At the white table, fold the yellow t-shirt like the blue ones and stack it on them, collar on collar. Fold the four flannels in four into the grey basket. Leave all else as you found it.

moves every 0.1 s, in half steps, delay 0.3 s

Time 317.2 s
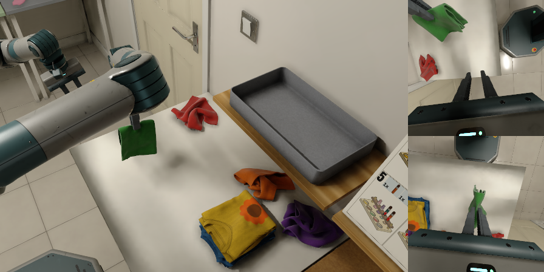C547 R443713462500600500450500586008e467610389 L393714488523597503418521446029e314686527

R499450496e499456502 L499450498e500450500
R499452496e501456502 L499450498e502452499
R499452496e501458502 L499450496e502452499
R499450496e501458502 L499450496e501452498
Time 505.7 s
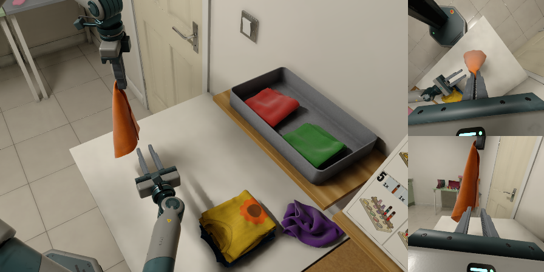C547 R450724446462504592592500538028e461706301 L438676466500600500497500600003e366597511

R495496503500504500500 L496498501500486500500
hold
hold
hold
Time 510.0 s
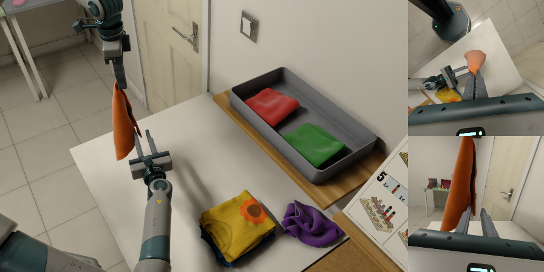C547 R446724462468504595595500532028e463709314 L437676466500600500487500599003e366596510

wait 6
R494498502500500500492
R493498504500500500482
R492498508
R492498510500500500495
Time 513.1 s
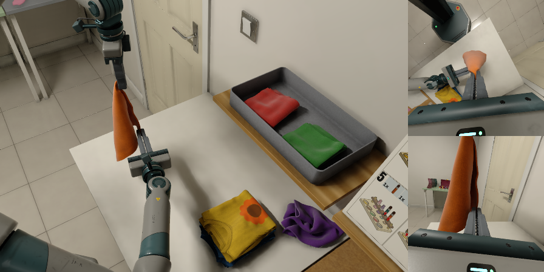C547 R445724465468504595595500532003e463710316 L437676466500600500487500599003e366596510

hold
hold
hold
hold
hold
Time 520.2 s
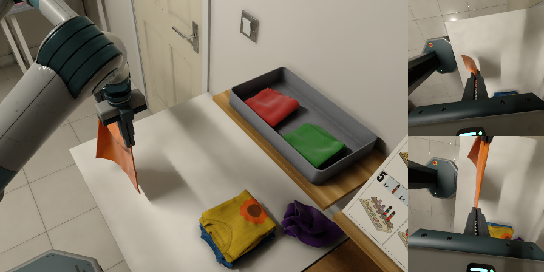C547 R444703431500600500584500555003e452581365 L417708471510598485584500554003e346625533

hold
hold
hold
hold
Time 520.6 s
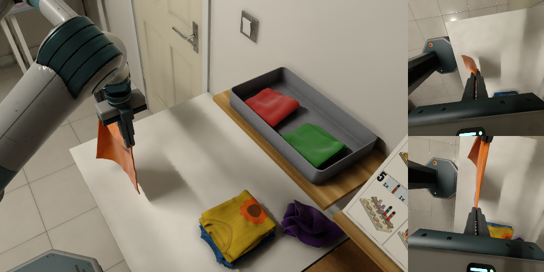C547 R444703431500600500584500555003e452581365 L417708471510598485584500554003e346625533

hold
hold
hold
hold
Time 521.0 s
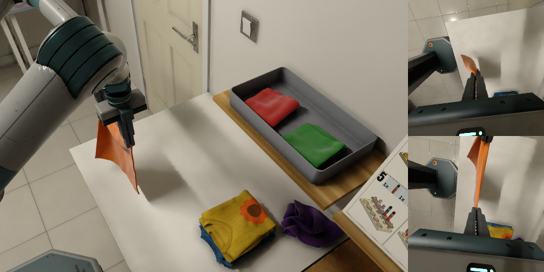C547 R444703431500600500584500555003e452581365 L417708471510598485584500554003e346625533

hold
hold
hold
hold
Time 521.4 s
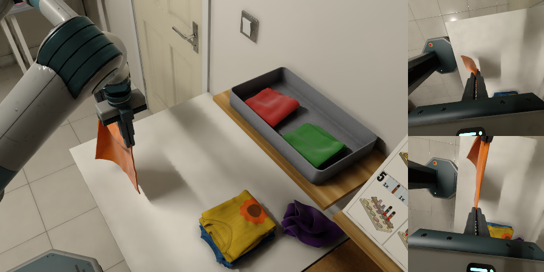C547 R444703431500600500584500555003e452581365 L417708471510598485584500554003e346625533

hold
hold
Re512512497 L498498501502506499500
R498500494500502500500 L498498501502514499500
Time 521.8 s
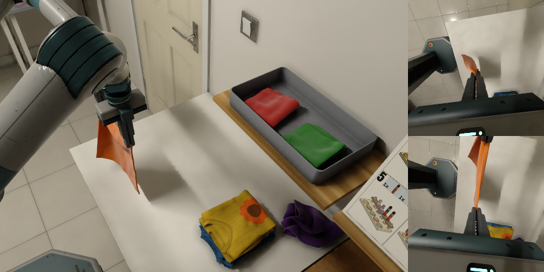C547 R444703431500600500584500555003e452581365 L417708471510598485584500554003e346625533

L498498501503520497500
L500498500503524497500
L500498500503526497500
L500498500503528497500
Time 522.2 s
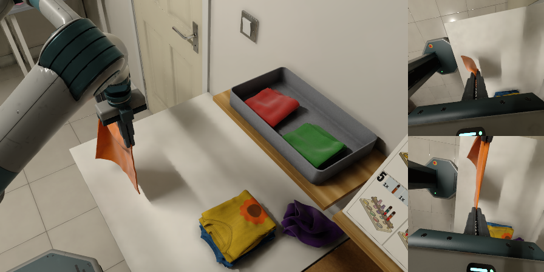C547 R444703431500600500584500554003e452582365 L417708471510598485588499548003e346625534

L498498499505530495500e504500499
L498498499505532495500
L498498499505534495500
L499498498505534495500
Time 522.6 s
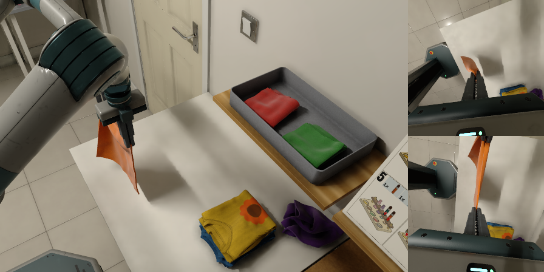C547 R444703430500600500584500554003e452582365 L417708471510598484594496535003e346626534

L500498500505536495500
L500496500505538495500
L498496501505540495500
R499498496 L498496499504540493500
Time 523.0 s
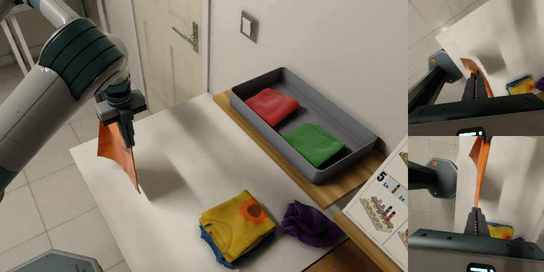C547 R444703430501600500584500554003e452582365 L417708471510598485598492516003e346627534

L499498496504542493500e502502499
L499498496504544493500
L499498496504546493500
L499496498504546493500
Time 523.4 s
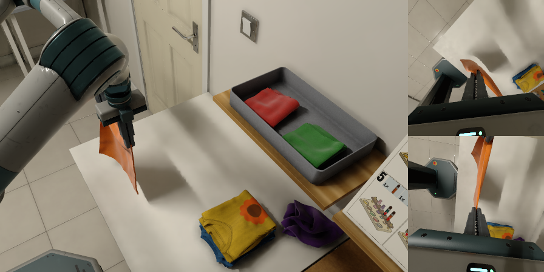C547 R444703430500600500584500554003e453582365 L417707471510598484599488490003e345628534

L499496498504546493500
L499496498504546493500
R499498498501500502500 L498498499504548491500
L498498499506548490500
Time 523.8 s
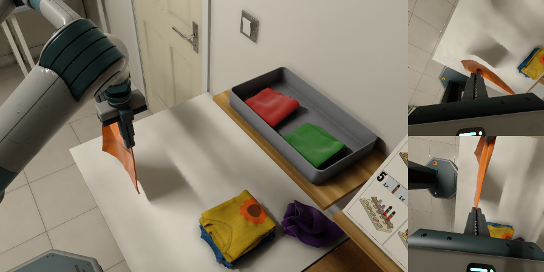C547 R444703430500600500584500554003e452582365 L418707471510598484592485464003e345629535

L498498499506548490500e497508503
L498496499506548490500
Re512514499 L498496499504550493500
R499500496e519518493 L498496499504550493500
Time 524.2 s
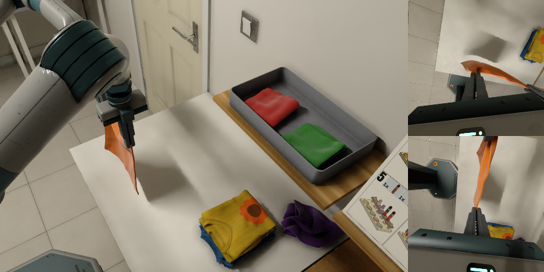C547 R444703430499600500584500554003e453582364 L417707471511598484578482440003e345630535

Re523524492 L498496499504550493500
R500500494e523524492 L499496498506548490500
R500500494e522522490 L498496499506548490500
Re522524490 L498496499506548490500
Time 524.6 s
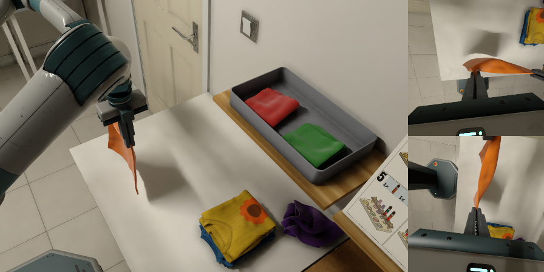C547 R444703430499600500584501554003e455584363 L417707472510598483557480420003e344631536

R500500494e521524492 L496496501504548491500
R501500496e520524490 L498496501504546493500
R500500494e520524490 L498496501504546493500
Re521524492 L498498501506544492500
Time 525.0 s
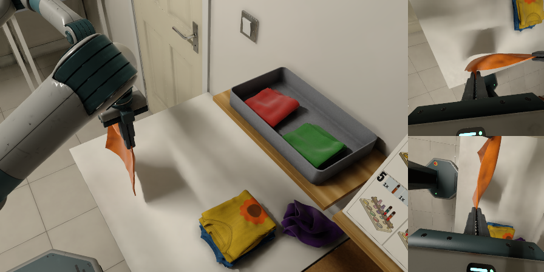C547 R444704430499600500584500554003e458587361 L417706472511598483532480407003e343632536

R500500494 L496498499506544492500
L496498499506542492500
R500500494 L496498499504542493500
L498496501504540493500
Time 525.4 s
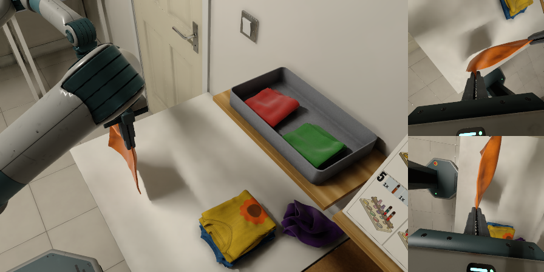C547 R445704429499600500584501554003e461590359 L417706472511598483510482402003e343633536

R500500494e510514497 L498496501504538493500
Re515520494 L498496501504536493500
R500500494e519526493 L496498501505536495500
Re519526493 L496498501505534495500
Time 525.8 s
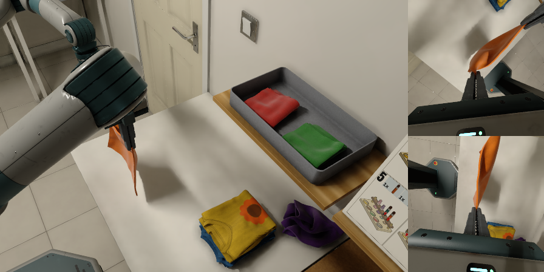C547 R445704429500600500584500554003e461590359 L416706473511598483483485403003e342634537

R500500494 L496498501505532495500
R501500496 L498498501503530495500e500500500
R500500494 L498496501503528495500
L498496501503526495500
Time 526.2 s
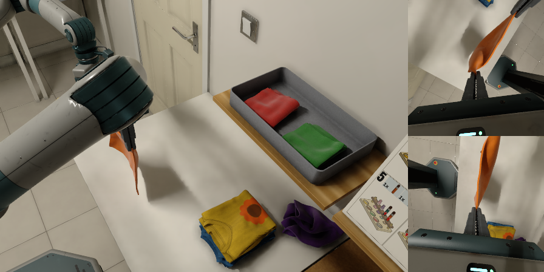C547 R445704428499600500584500554003e464594357 L416706473511598483464488407003e342635537

R500500494 L496496499503524495500
L496498499503522495500
R501500496 L498498499
hold
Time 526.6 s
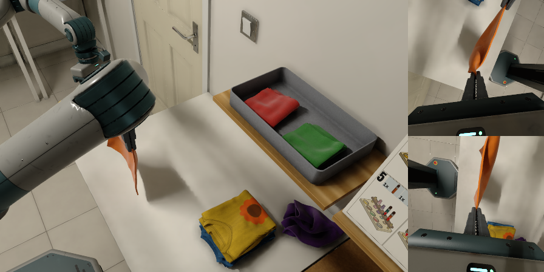C547 R445705428499600500584500554003e464594356 L416706474511598483452490413003e341635537

hold
L499498496500502500500
hold
hold
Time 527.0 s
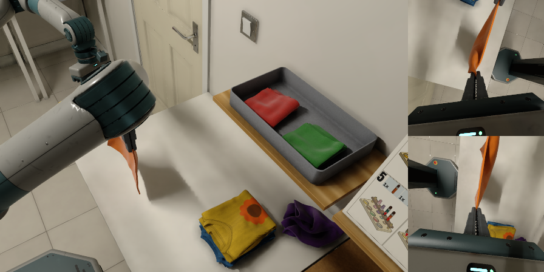C547 R446705427499600500584500554003e464594356 L416706474511598483447491416003e341635537

hold
hold
hold
R499498496 L501498496
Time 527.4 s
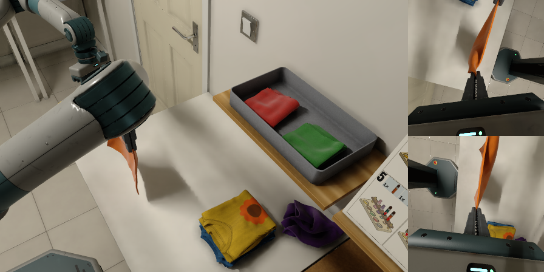C547 R446705427499600500584500554003e464594356 L416706474511598482446491416003e341635537

hold
hold
R499500496 L499498496
hold
hold
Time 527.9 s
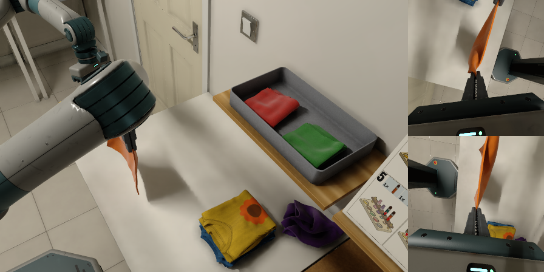C547 R446705427499600500584500554003e464594356 L416706474511598482446491416003e341635537

hold
L499498496500494500500
R499498498499498498500 L499498496499486502500
L500498494497480503500
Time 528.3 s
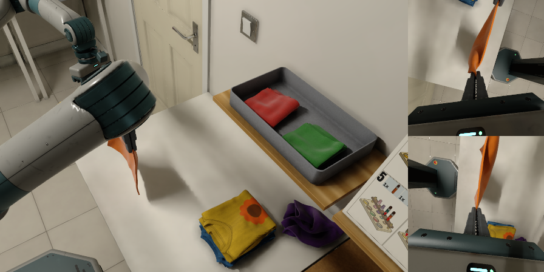C547 R446705427499600500584500554003e464594356 L416706473511598482446491416003e342635537

R498498501 L500498494495478503500
L500498494495476503500
R496498501 L501498496495474503500
R496498501 L501498496495472505500
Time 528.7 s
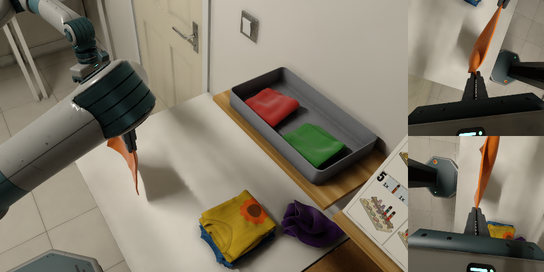C547 R446705427500600500584500555003e464594356 L416706473511598482455489412003e342635537

L500498494495470505500e502496499
R496498501 L500498494493468506500
L500498494493466506500
R496498501 L500498494493464506500
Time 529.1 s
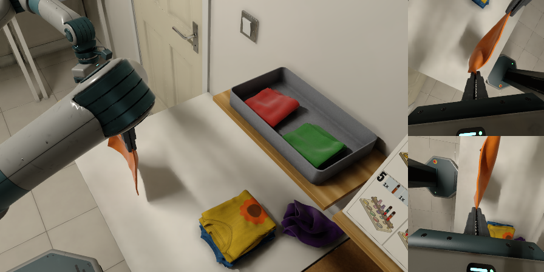C547 R445705428500600500584500555003e464594357 L416706473511597481469485406003e342636537

L500498494493462506500
R498498501 L500498494493462506500
R498498501 L501498496493460506500e498498501
R496498501 L501498496491460506500
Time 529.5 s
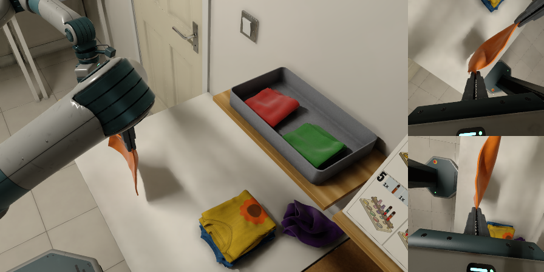C547 R445705428500600500584500555003e464594358 L417706472512597479489481403003e341635537

R496498501 L501498496491458506500
R496500501 L501498496491456506500
L501498496491456506500e494496502
R498500501 L501498496489456507500
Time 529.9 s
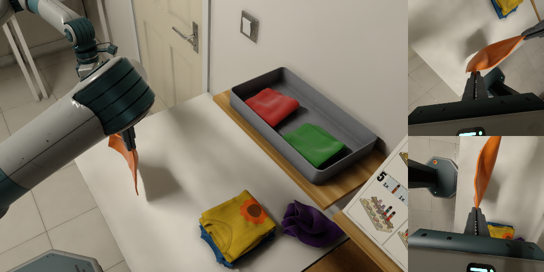C547 R445705429500600500584500555003e464594358 L417706471513597478512476404003e340635537

L500496494486456508500
L498498494484456509500
L498498494482456509500
L499498496480456510500
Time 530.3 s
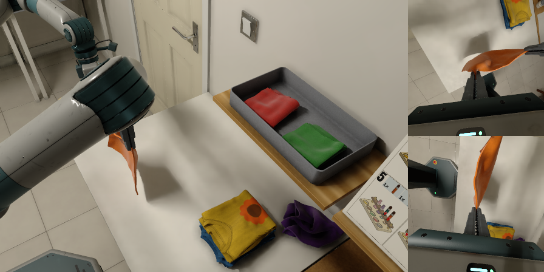C547 R444705429500600500584500555003e464594359 L417706471515596476537472412003e339634538

L499498496480456510500
L499498496480456510500e481508505
L501498496480456510500
L501498496480456510500
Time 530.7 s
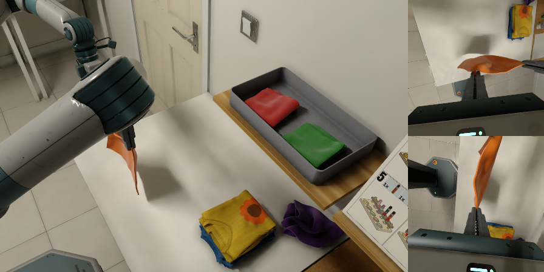C547 R444705429500600500584500555003e464594359 L417706471517594469560465427003e336636539

L501498496480454510500
L499498496480454510500
L499498496480456510500
L499498498481456507500
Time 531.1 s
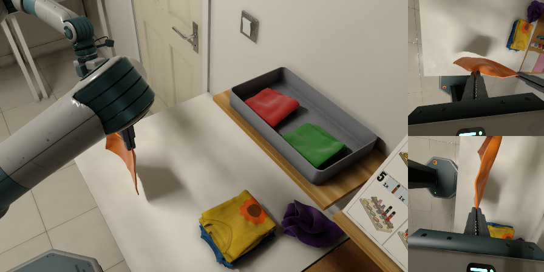C547 R444705429500600500584500555003e464594359 L418706470520591463577462449003e332638540

L501498498482458509500e480502503
L499498498478460510500
L499496496475464513500
L499496496473466514500
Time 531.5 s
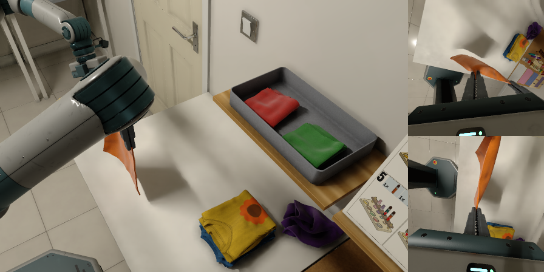C547 R444705429500600500584500555003e464594359 L418706470526587459590463478003e327640541

L499498496473468514500
L499498496472468512500
L497498497472470512500
L498498499474470511500
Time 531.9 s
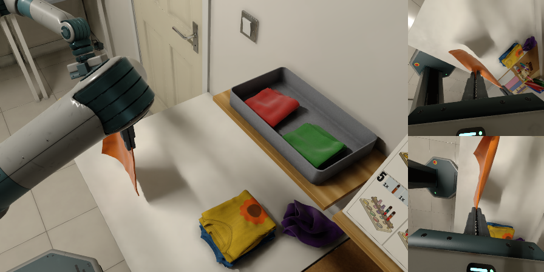C547 R444705430500600500584500555003e464594359 L418706470528582451595468502003e324641541

L498498499474472511500
L499498498476472511500
L499498498478474510500
L499498498478474512500
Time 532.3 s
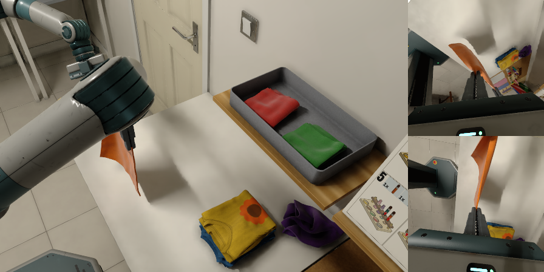C547 R444705430500600500584500555003e464594359 L417706470532576444595476522003e319645542

L498498501480476512500e484510500
Re502502501 L498498501480476510500
L498498501482478509500
R499496496 L498496501482480509500
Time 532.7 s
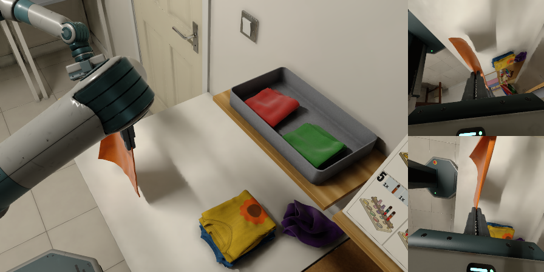C547 R444705430500600500584500555003e464594359 L417706470535572440592485536003e315647543

L498500501484480509500
L498500501485482506500
L498498501487484506500
L498498499491490505500
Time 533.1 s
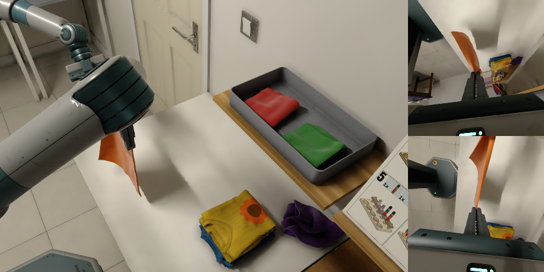C547 R444705430500600500584500555003e464594359 L417706471540566437587495549003e312648543

hold
hold
L499498498
hold
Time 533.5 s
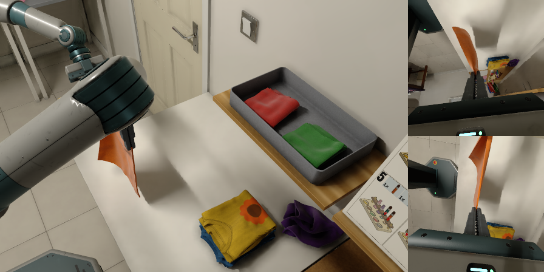C547 R444705430500600500584500555003e464594359 L417706471542564436584500554003e310649543

hold
hold
hold
hold
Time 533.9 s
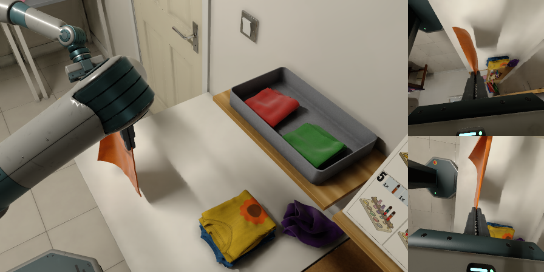C547 R444705430500600500584500555003e464594359 L417706471542564435584500554003e310649543

R501510498 L499510498
R504522499 L502522499
R506532500500502500500 L506534500
R509536504 L509538504
R512540505 L512540505
R516540506 L514542507502498501500
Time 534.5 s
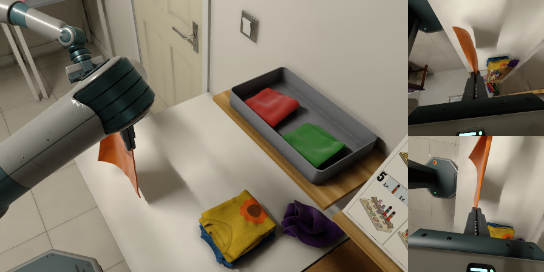C547 R445708430500600500584500555003e464596360 L418709471542564435584500554003e311651543

R523540510 L520542511
R529540515e521548515 L527540517
R537540521e528562511 L535540522
R542540524e528566511 L540540526
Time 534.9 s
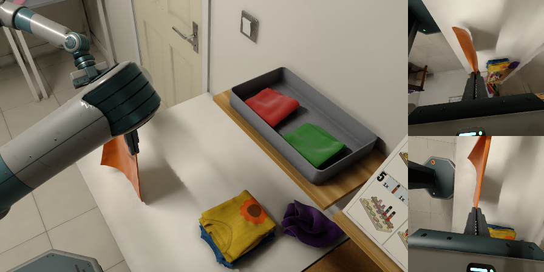C547 R447714431500600500584500554003e466601363 L420715473542564436584500554003e313654543

R546542525e521558515 L545542527
R544542525 L545542529
R544542525 L545544529e548524493
R545542527 L545544529
